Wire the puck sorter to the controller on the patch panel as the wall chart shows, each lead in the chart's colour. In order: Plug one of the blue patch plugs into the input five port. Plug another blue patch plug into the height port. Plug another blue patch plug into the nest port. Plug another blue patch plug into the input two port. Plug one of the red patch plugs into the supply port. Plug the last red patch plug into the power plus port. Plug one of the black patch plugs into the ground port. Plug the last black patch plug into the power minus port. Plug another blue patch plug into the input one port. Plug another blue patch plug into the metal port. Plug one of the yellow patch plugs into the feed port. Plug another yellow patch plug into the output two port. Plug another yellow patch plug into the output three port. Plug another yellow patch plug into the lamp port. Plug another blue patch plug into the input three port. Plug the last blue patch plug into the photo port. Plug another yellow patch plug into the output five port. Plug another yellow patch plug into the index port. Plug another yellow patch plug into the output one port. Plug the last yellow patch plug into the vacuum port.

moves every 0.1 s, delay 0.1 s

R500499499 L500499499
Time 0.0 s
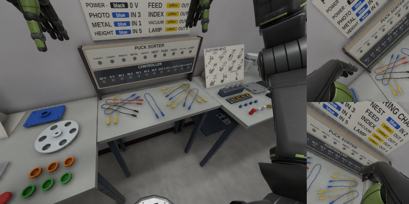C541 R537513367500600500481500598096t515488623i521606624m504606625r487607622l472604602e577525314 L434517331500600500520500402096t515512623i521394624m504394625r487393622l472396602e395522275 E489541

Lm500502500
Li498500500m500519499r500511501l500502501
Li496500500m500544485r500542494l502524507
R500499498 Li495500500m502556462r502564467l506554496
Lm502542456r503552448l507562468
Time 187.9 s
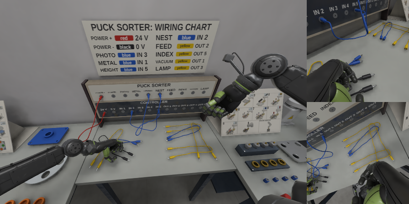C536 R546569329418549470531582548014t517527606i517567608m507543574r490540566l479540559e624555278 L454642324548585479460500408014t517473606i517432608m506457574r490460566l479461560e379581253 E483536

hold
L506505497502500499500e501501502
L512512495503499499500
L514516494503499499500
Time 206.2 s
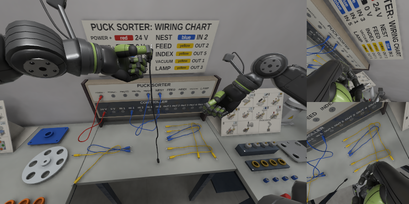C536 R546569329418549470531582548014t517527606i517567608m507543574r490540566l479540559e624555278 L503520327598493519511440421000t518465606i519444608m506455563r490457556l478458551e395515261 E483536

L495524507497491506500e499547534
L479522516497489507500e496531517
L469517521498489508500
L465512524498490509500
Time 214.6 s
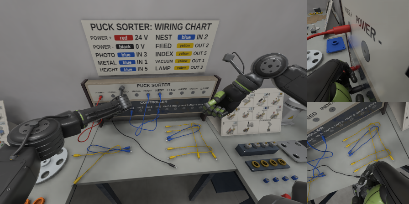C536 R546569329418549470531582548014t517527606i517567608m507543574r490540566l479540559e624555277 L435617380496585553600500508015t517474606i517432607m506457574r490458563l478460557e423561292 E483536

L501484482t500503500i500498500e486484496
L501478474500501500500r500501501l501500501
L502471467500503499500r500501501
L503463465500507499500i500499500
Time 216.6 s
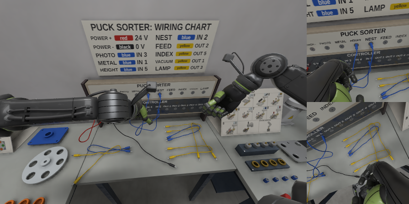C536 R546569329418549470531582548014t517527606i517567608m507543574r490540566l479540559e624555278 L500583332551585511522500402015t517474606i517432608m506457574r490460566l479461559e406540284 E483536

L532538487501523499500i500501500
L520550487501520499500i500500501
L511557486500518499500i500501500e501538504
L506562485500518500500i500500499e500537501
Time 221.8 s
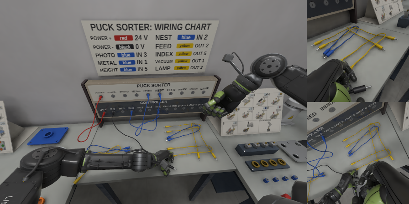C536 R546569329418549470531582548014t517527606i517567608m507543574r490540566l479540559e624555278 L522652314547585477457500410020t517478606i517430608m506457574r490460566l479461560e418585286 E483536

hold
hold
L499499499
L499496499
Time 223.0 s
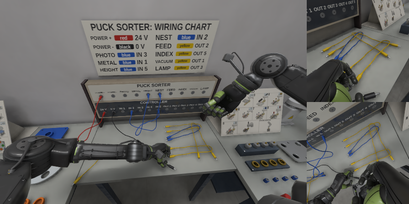C536 R546569329418549470531582548014t517527606i517567608m507543574r490540566l479540559e624555278 L518642319548585477457500410010t517471605i518437606m506457573r490460565l478461559e415574288 E483536

L500499499t500502501
Lm500500502
L501501498
L503505494500502500500
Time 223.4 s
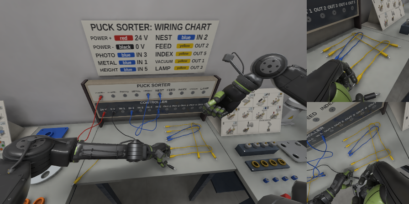C536 R546569329418549470531582548014t517527606i517567608m507543574r490540566l479540559e624555278 L518642319547585477457500410013t517473606i517433608m506457574r490460566l478461559e415574288 E483536

L506510491500504500500
L508515488501505500500
L508517488500505500500
L505515492500503500500
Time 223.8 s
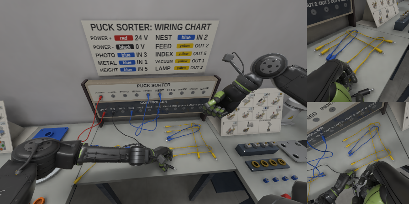C536 R546569329418549470531582548014t517527606i517567608m507543574r490540566l479540559e624555278 L521649314546585474451500413013t517473606i517433608m506457574r490460566l478461559e418578288 E483536

L502512497
L501509498
L500504499
hold
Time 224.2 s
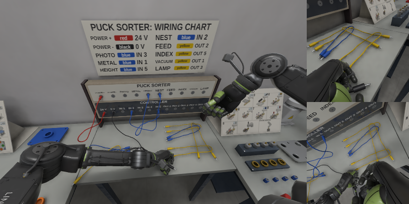C536 R546569329418549470531582548014t517527606i517567608m507543574r490540566l479540559e624555278 L522653314546585474450500413013t517473606i517433607m506457574r490460566l478461559e420581288 E483536

Lt500496500i500505500
hold
hold
Lt500498500i500505500
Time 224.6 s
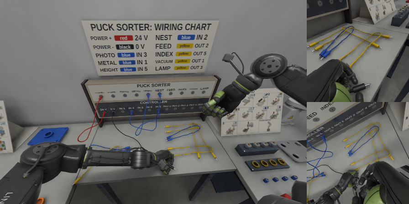C536 R546569329418549470531582548014t517527606i517567608m507543574r490540566l479540559e624555278 L522653314546585474450500413008t518469606i518437607m506457574r490460566l478461559e420581288 E483536

hold
L499498498t500498500i501505500
L499496498t500497500i501505500
L500493499
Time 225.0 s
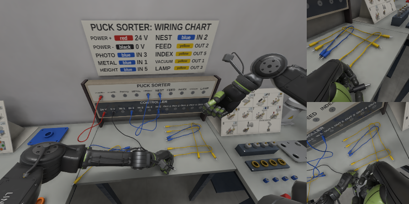C536 R546569329418549470531582548014t517527606i517567608m507543574r490540566l479540559e624555278 L522652314545585474450500413003t518467606i519442608m506457574r490460566l478461559e419581288 E483536

L500489499t500497500i500505500e501488504
L500485499t501496498i501505497m500500499r500500499l501500499e501484505
L500483499500501500500t501490495i502510494m500500497r500500497l501500497e500485504
L500488499t502485491i503513490e501491503
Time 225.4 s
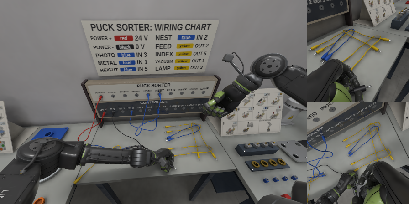C536 R546569329418549470531582548014t517527606i517567608m507543574r490540566l479540559e624555278 L522647314545585473450500413001t518466606i519444608m506457573r490460565l479461558e419576289 E483536

Lm500500497r500500497e500496501
Lt501488494i502512493m500500497r500500497l501499497
Lt500492496i501509495m500500497
Lm500500497r500500497
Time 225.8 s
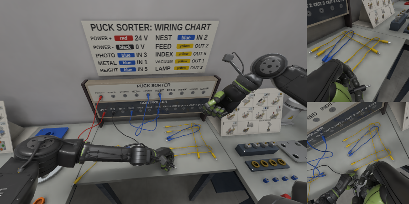C536 R546569329418549470531582548014t517527606i517567608m507543574r490540566l479540559e624555278 L522646314545585473450500414001t518466606i518444608m507456569r490460561l479460555e419576289 E483536

L499498498m500500497r500499497l500500498
L497492498500499500500m500500497l500500498
L494484498500496500500
L486472496498489500500m500500497r499499498l500499498e481494494
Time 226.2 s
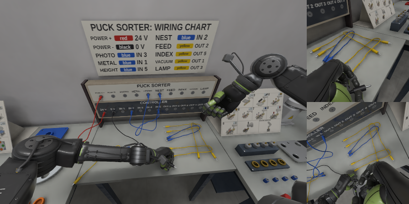C536 R546569329418549470531582548014t517527606i517567608m507543574r490540566l479540559e624555277 L520642314546585475454499411001t518466606i518444608m507456566r490459558l479460552e417575288 E483536

L476463494497482501500e474494490
L466458492495473502500t501491495m500499498e469495486
L459457491493467502500t501489494i502511493r500499499l500499499e472492486
L454456490492463501500t501487493i503513492m500499499r500498499e474487487
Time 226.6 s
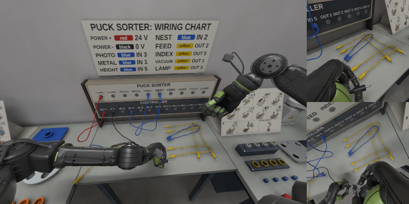C536 R546569329418549470531582548014t517527606i517567608m507543574r490540566l479540559e624555278 L508626312552585486487492401001t518466606i518444608m507456563r490459557l478459551e404572283 E483536

L453455489492462500500t501485492i503514491l500499500e478483489
L455456491493463499500t502484491i504516490e484480492
L457458495493464498500t502482490i504517488e487476494
L458465507493465498500
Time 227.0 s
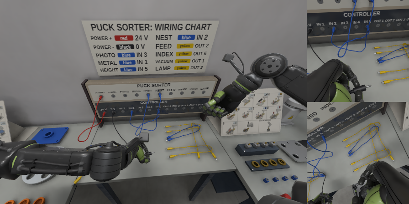C536 R546569329418549470531582548014t517527606i517567608m507543574r490540566l479540559e624555278 L489608310555583508540482410001t518466607i518444609m507455563r490457556l478458551e396564278 E483536

L458471520493467497500
L459479533494469496500
L460483541495470496500
L460484545496470496500t502484491i504516489e499490500
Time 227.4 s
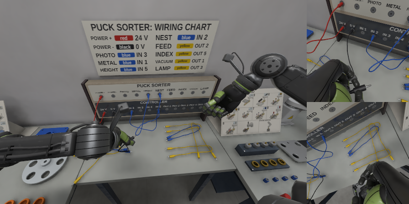C536 R546569329418549470531582548014t517527606i517567608m507543574r490540566l479540559e624555278 L472598323552581526574471440001t518465607i518444609m507455563r490457556l478458551e392560276 E483536

L460482546497470496500t501489494i503512493m500499499e502488501
L460483546498470495500t501492496i502509495l500500499e503492503
L461484547499471495500t500490494i502510493e507494506
L462485547499472495500t500491495i502510494e511494509
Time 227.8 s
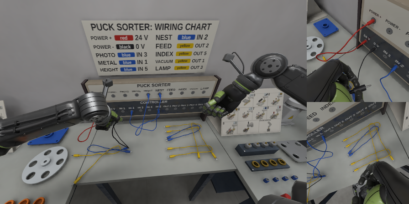C536 R546569329418549470531582548014t517527606i517567608m507543574r490540566l479540559e624555278 L454591344543579544590463478002t518466607i518444609m507454562r490457556l478458550e394556277 E483536

L466487545500474495500t501489494i503511492m500501501e515495512
L474490542501480496500t501487493i503513491l501500501e520495515
L482495538501486498500t501486492i503514490e520497514
L491500533t502484491i504516489e522499515
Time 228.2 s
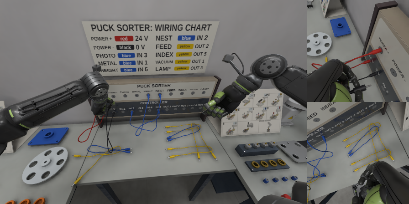C536 R546570329418549470531582548014t517527606i517567608m507543574r490540566l479540559e624555277 L442588365532577555590458507001t518466607i519444609m507455563r490457556l478458551e401555282 E483536

L497500529501498500500t502482490i504517488
L499504521
L500502513
L500500505t502484491i504516489
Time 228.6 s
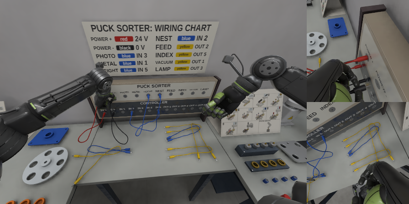C536 R546570329418549470531582548014t517527606i517567608m507543574r490540566l479540559e624555277 L441589373531577555590458508001t518465607i518444609m507455563r490457556l478458551e407555286 E483536

Lt501489494i503512492m500499499r500500499
L500499499t500492496i502509494
hold
hold
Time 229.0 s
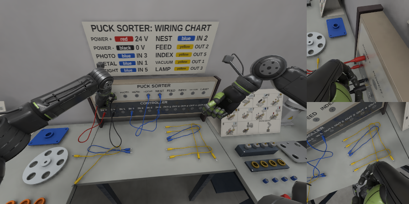C536 R546570329418549470531582548014t517527606i517567608m507543574r490540566l479540559e624555277 L441590374531577556590458508002t518466607i518444609m507454562r490457556l478458551e408555286 E483536

Lm500501501
hold
hold
hold
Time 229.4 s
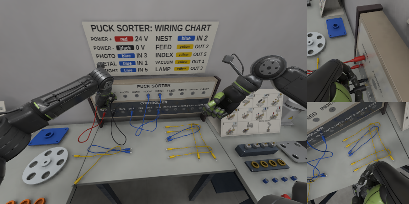C536 R546570329418549470531582548014t517527606i517567608m507543574r490540566l479540559e624555277 L441590374531577556590458507001t518466607i519444609m507455563r490457556l478458551e408555286 E483536

hold
hold
hold
hold
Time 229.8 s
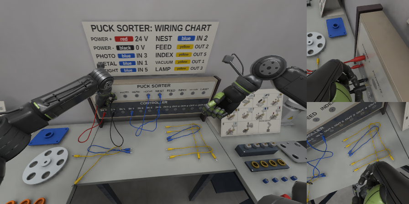C536 R546570329418549470531582548014t517527606i517567608m507543574r490540566l479540559e624555277 L441590374531577556590458507001t518466607i519444609m507455563r490457556l478458551e408555286 E483536

hold
hold
hold
L499498500
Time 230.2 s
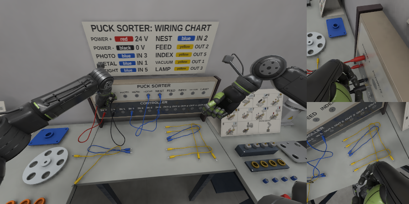C536 R546570329418549470531582548014t517527606i517567608m507543574r490540566l479540559e624555277 L441590374531577556590458507001t518466607i519444609m507455563r490457556l478458551e408555286 E483536

L499497501
L500498502
L500499503
L499499504
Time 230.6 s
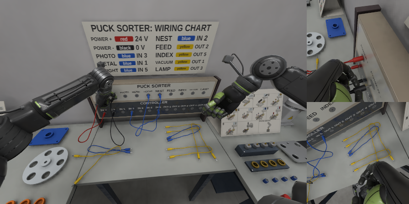C536 R546570329418549470531582548014t517527606i517567608m507543574r490540566l479540559e624555277 L441589375531577556590458507001t518466607i519444609m507455563r490457556l478458551e409555287 E483536

L498498504500499500500
L499498503500498500500
L499498503499498500500i502510493
L499498502t501489494i502512492
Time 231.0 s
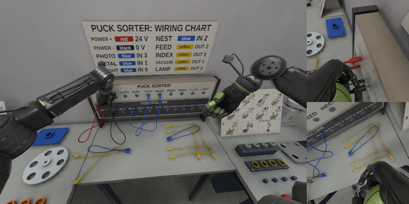C536 R546570329418549470531582548014t517527606i517567608m507543574r490540566l479540559e624555277 L441589377530578555590458510001t517466607i518444608m507455563r490457556l478458551e412554288 E483536

Lt502488493i503513491
Lt502486492i503515490
Lt502484491i500516489
Lt503488494i502513492m500499499
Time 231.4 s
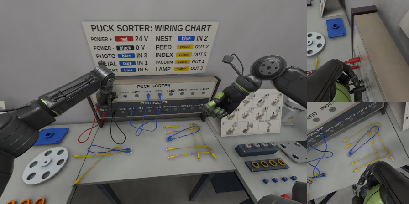C536 R546570329418549470531582548014t517527606i517567608m507543574r490540566l479540559e624555277 L441589378530578555590458510001t516466606i519444609m507455563r490457556l478458551e412554288 E483536

Lt502492496i502509494l500500499
hold
hold
Ll500500501
